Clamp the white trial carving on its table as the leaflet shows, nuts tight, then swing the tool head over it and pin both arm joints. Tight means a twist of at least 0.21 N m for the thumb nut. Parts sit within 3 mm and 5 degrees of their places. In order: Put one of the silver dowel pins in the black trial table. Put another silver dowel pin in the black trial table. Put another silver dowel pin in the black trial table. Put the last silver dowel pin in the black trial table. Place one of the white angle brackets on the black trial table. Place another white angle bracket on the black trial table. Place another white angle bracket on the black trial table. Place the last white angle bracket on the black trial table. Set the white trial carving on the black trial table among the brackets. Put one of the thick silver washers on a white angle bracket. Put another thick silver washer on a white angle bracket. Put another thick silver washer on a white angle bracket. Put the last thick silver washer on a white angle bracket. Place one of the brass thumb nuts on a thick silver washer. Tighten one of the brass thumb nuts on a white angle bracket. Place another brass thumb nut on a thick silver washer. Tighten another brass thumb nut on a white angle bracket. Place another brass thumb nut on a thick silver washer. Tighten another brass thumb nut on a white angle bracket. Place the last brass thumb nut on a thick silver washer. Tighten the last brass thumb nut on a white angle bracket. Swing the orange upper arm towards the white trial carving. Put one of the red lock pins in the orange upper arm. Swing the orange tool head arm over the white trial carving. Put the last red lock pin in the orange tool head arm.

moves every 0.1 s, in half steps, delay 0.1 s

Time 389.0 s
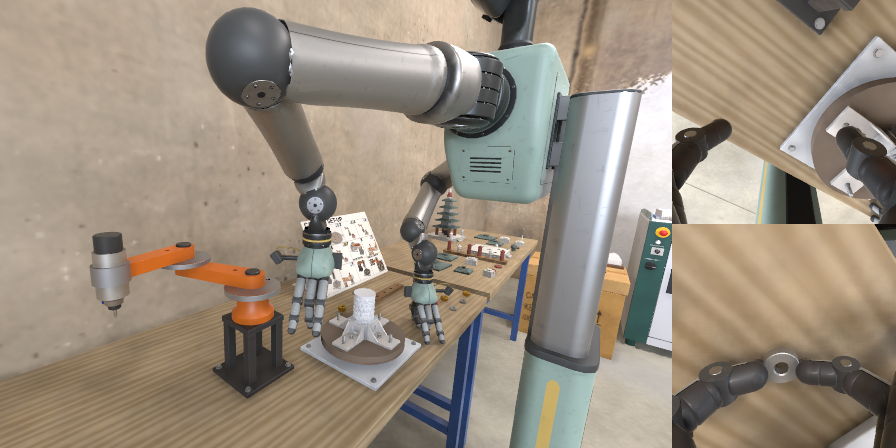C511 R570623477502600491518491402016t500481629i523587641m500515629r477588640e593517546 L491580410500600500515500599074t500547645i523399631m500455646r477399631e476473347

R502468501
R496448498500496500500
R486436492500492500500t500513493m500482490r500496502
R464432482500488500500
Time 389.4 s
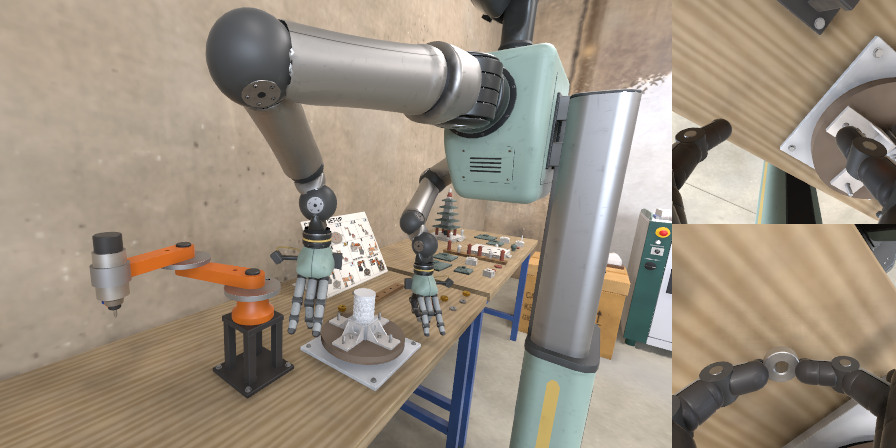C511 R568613476501600491520491403016t500481629i523587641m500515630r477582644e590513547 L491580410500600500515500599074t500547645i523399631m500455646r477399631e476473347

R444434474500484500500
R426444468501480498500t500512493i500502499m500481489r500498501e419462464
R420456467501478498500e419464456
R420464467502478501500e427464455
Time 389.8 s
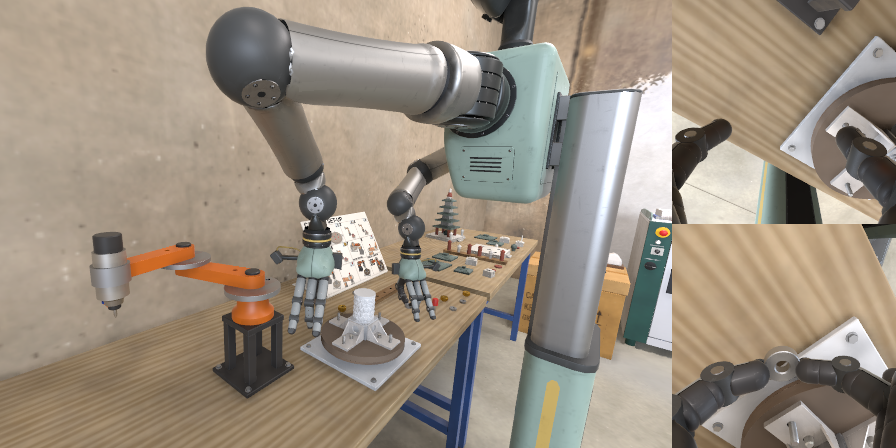C511 R551601469503600492536491407016t500481629i523588641m500515630r477579645e574505541 L491580410500600500515500599074t500547645i523399631m500455646r477399631e476473347

R426468468500480500500e428452456
R436474471500482500500e439456457
R448486478500486500500e460476464
R467510486499488502500m500482489r500499500e479498472
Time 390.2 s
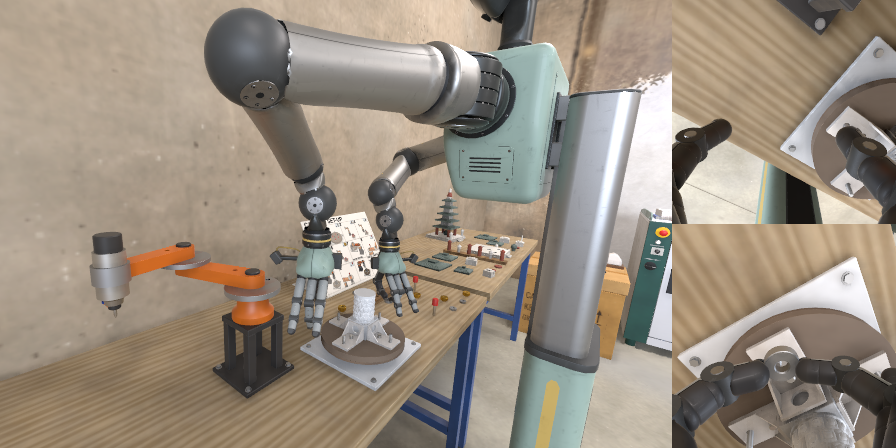C511 R539596464505600493546491412016t500481629i523589640m500515631r477579645e562498532 L491580410500600500515500599074t500547645i523399631m500455646r477399631e476473347

R482528492499492502500
R496530498t500511494r500499500
R500520500
R502510501
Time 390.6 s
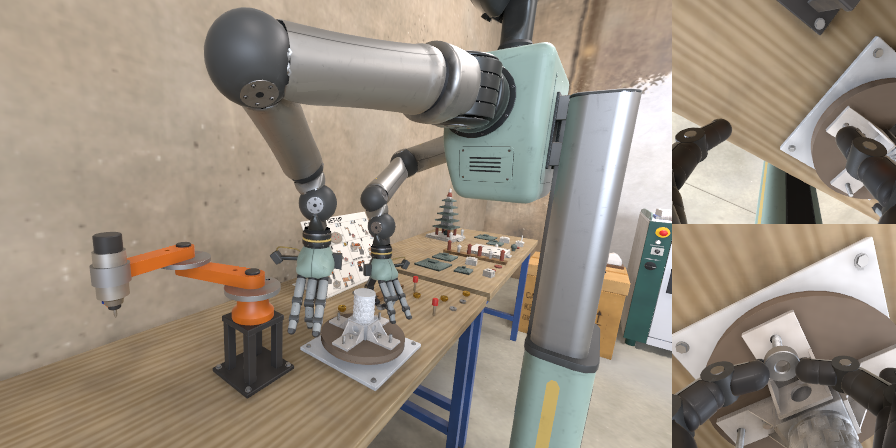C511 R536602463504600492549491414016t500481629i523589640m500515630r477578645e561500529 L491580410500600500515500599074t500547645i523399631m500455646r477399631e476473347

hold
hold
R504498500
R504502500t500509495m500486492
R504506502t500507496m500488494
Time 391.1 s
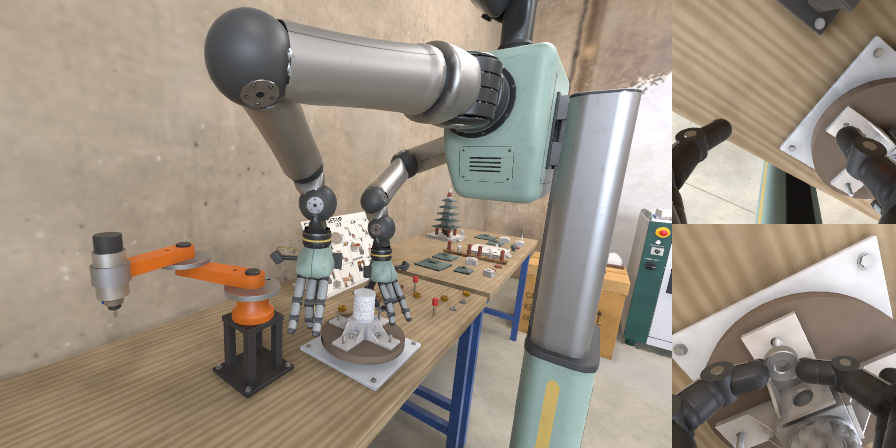C511 R536603463504600492549491413016t500481629i523589640m500515630r477578645e561501529 L491580410500600500515500599074t500547645i523399631m500455646r477399631e476473347

R503508504t500506497m500490495
R502508501500498500500t500505497m500491495
R503508499m500492496
R503508499t500504498m500493496
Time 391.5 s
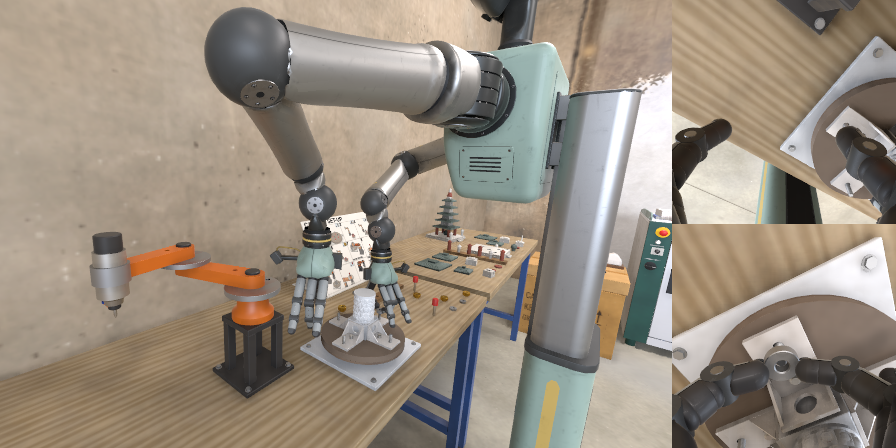C511 R536605463504600492550491414016t500481629i523589640m500515631r477578645e561502529 L491580410500600500515500599074t500547645i523399631m500455646r477399631e476473347

R504508500
R504508500
R504508500
R504510500t500503498m500494497r500501499
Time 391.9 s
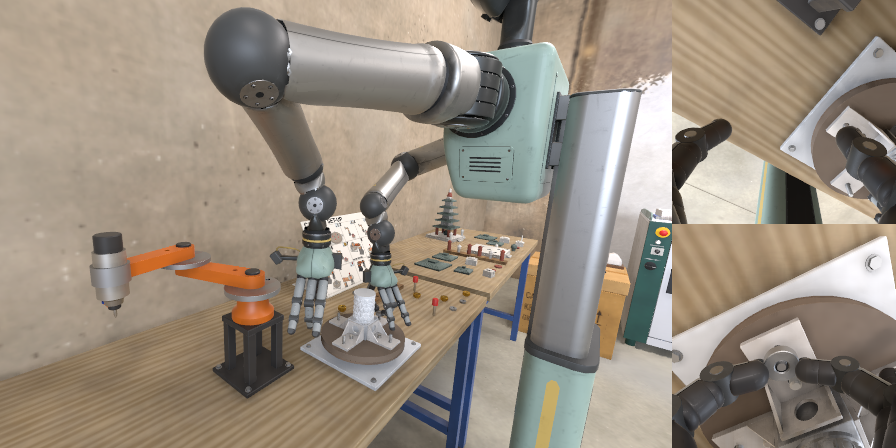C511 R536607463504600493550491414016t500481629i523589640m500515630r477578645e561503528 L491580410500600500515500599074t500547645i523399631m500455646r477399631e476473347

R504510500i500501499r500502499
R504510500
R504508502r500502499
R504504500i500498501r500502499
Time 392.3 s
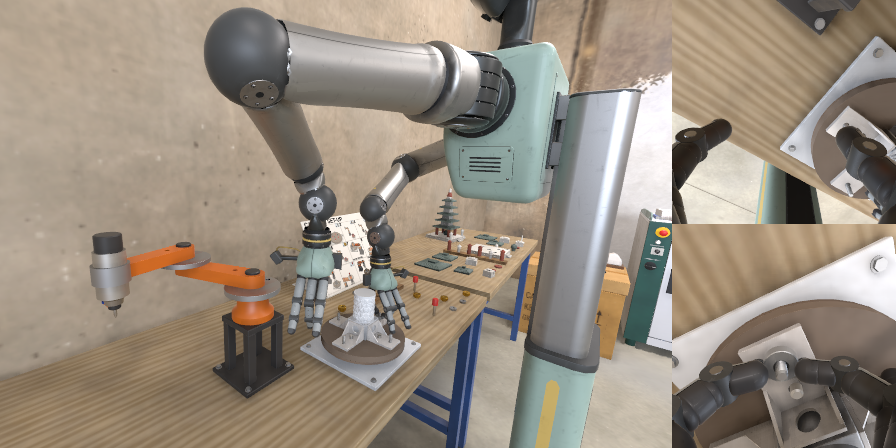C511 R536609463504600492550491414016t500481629i523589640m500514630r477579644e561504528 L491580410500600500515500599074t500547645i523399631m500455646r477399631e476473347

R504502500
Ri500497502m500495497
hold
hold
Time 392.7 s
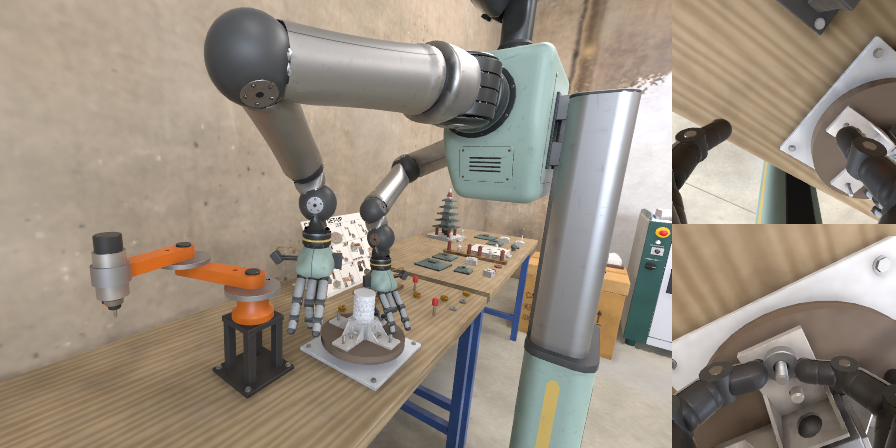C511 R536609463504600492550491414016t500481629i523587641m500514630r477580644e562504527 L491580410500600500515500599074t500547645i523399631m500455646r477399631e476473347

Rt500502499m500496498r500501500
Rt500501500m500499500r500501500
Rt500499500i500501499m500501500r500499500
Rr500499500
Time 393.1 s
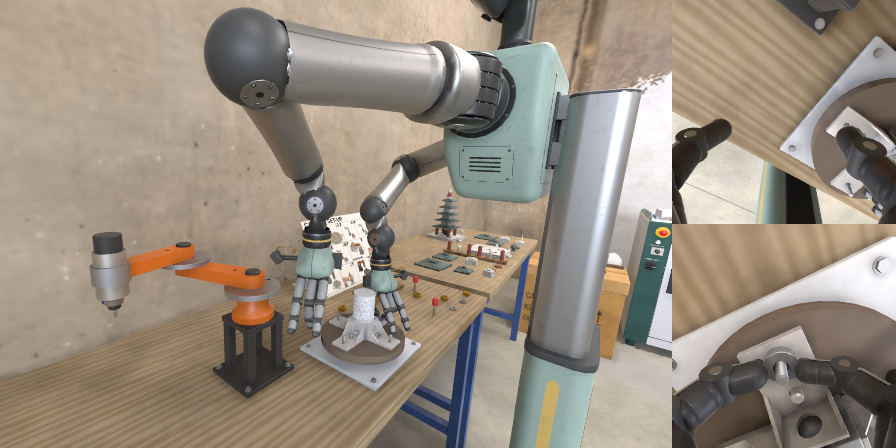C511 R536609463504600493550491414017t500480629i523586641m500515630r477581644e562504527 L491580410500600500515500599074t500547645i523399631m500455646r477399631e476473347

Rt500498500m500502500
Rt500498500m500502500
Rt500496500m500504500
Rt500493500i500506496m500508500r500508496
Ri500510493m500509500r500512493
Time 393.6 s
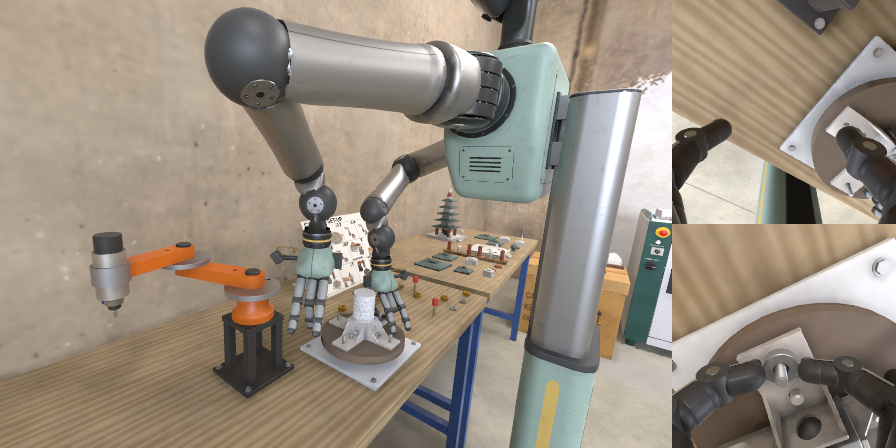C511 R536610463504600492550491414022t500478629i523587641m500518630r477581643e562504527 L491580410500600500515500599074t500547645i523399631m500455646r477399631e476473347

Rt500496500i500512491r500517489
Ri500510492r500514490
Rr500511492
Ri500504497
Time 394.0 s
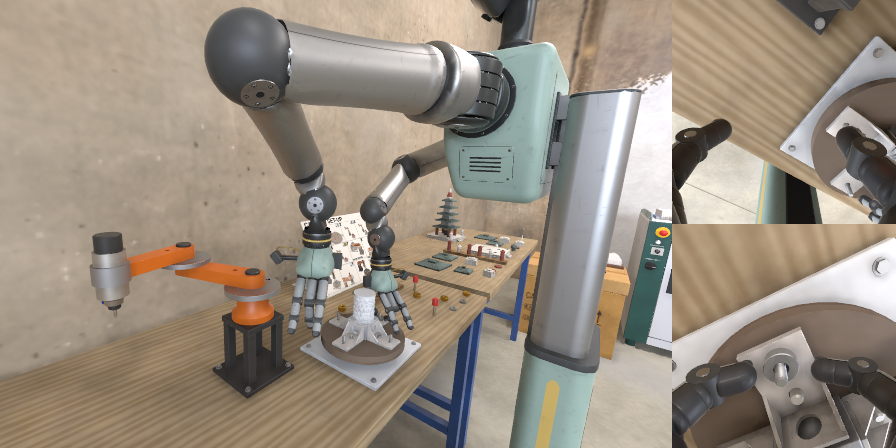C511 R536610463504600492550491414035t500473628i523600631m500526630r477599632e562504528 L491580410500600500515500599074t500547645i523399631m500455646r477399631e476473347

hold
R502496501i500501499r500502499
R502482501
R501462503500502500500
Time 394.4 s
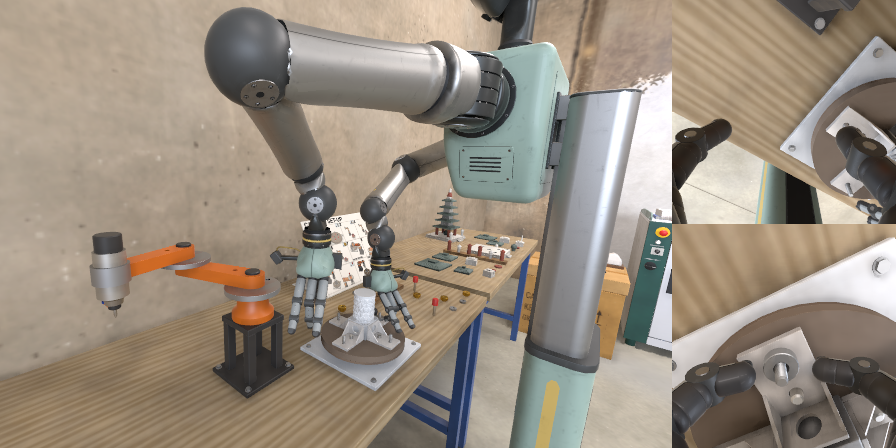C511 R536609463504600492550491414035t500473629i523602630m500526630r477603629e561504528 L491580410500600500515500599074t500547645i523399631m500455646r477399631e476473347

R500436504500504500500i500503497
R501416507500508500500i500504496
R498404517500514500500i500504496e489426524
R495404534500518500500e497410535
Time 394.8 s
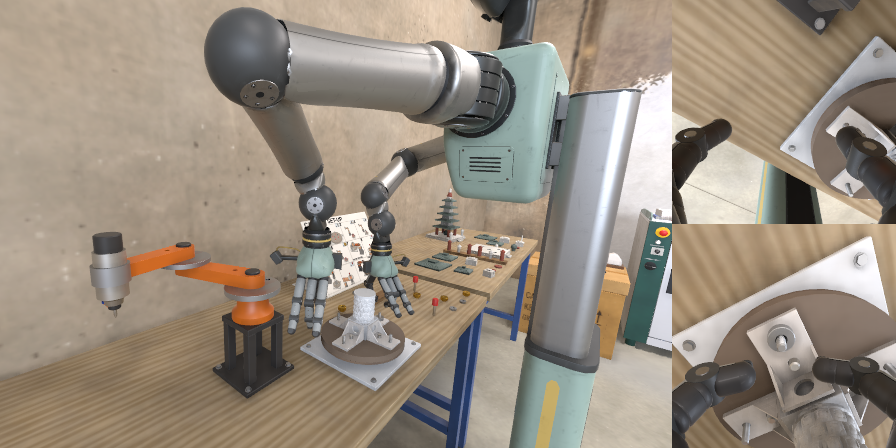C511 R535591465503600492544491411035t500473629i523599632m500526630r477603629e560493533 L491580410500600500515500599074t500547645i523399631m500455646r477399631e476473347

R492420560500526500500e520428547
R490440581501532498500
R485472597500536500500
R483502605500536500500i500504496
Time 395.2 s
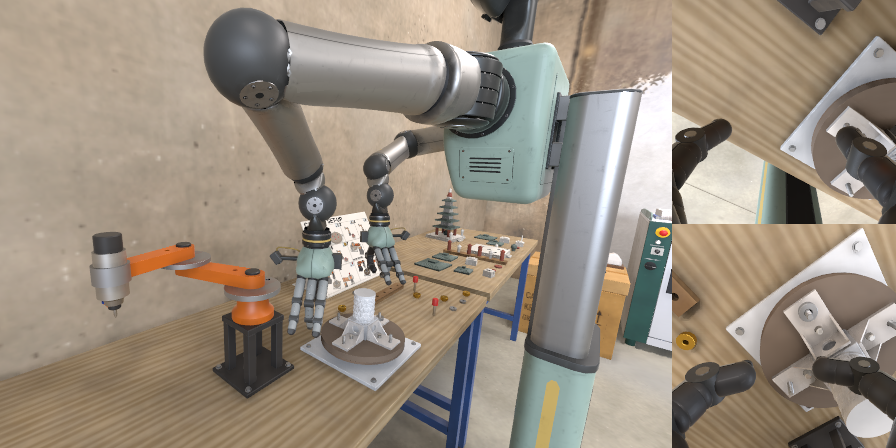C511 R533579478502600492527492404035t500473629i523599633m500526630r477603629e568481545 L491580410500600500515500599074t500547645i523399631m500455646r477399631e476473347

R484526603500536500500
R484542599500534500500
R485550594500534500500
R487552593500534500500i500504496
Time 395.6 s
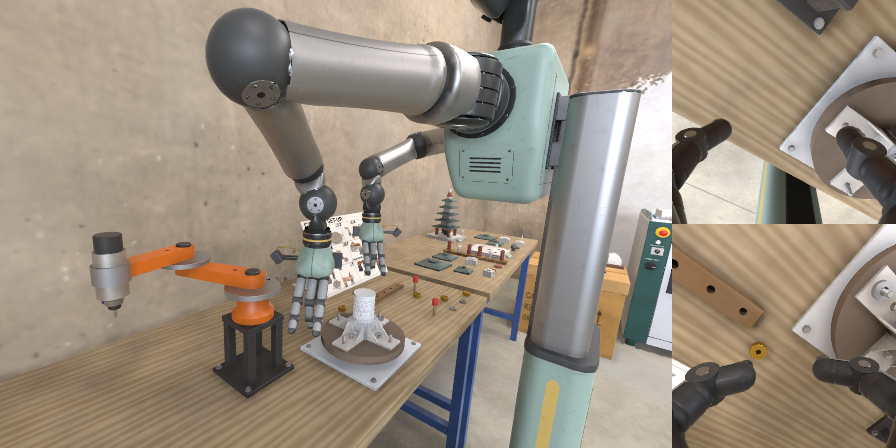C511 R528587503500600491497491400035t500473629i523598633m500526630r477603629e579485553 L491580410500600500515500599074t500547645i523399631m500455646r477399631e476473347

R490550593502532501500
R490550593502532501500
R488550592501534503500
R490552588499534502500i500504496
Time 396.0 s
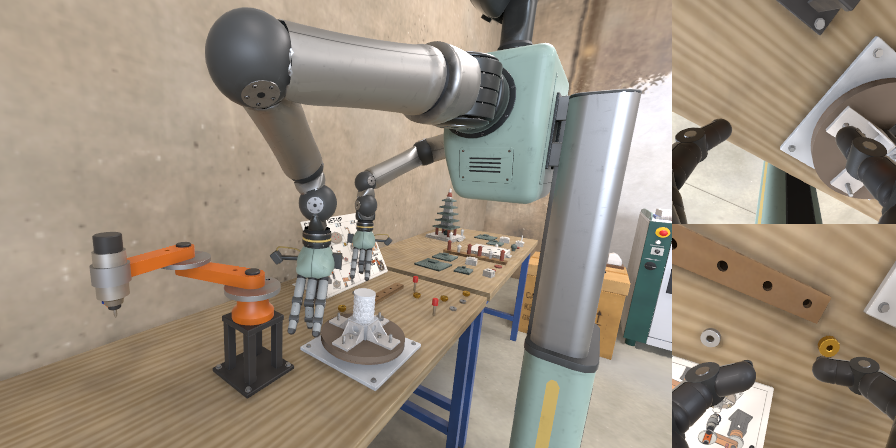C511 R526597521499600492476492403035t500473629i523598633m500526630r477603629e586490555 L491580410500600500515500599074t500547645i523399631m500455646r477399631e476473347

R490556579500534500500
R491558566502530501500
R495560538502522501500i500506494
R498556515502514501500
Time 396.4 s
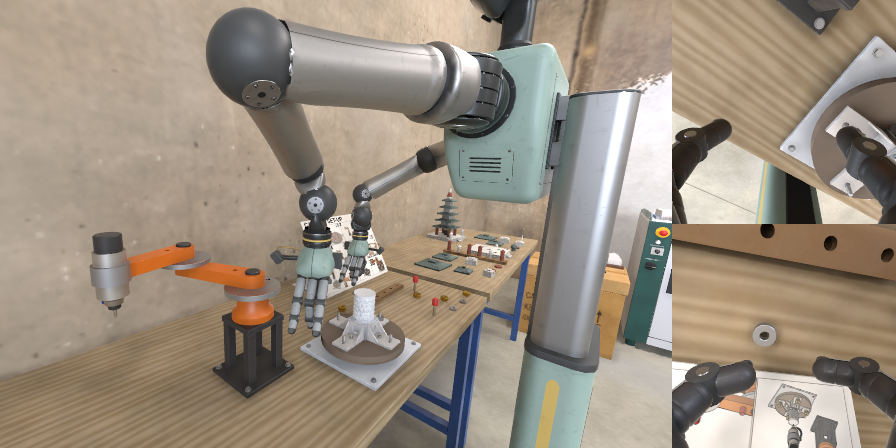C511 R524611537497600492452492413035t500473629i523598633m500526630r477603629e587498553 L491580410500600500515500599074t500547645i523399631m500455646r477399631e476473347

R501542503
R504526502i500504496
R503512499
hold
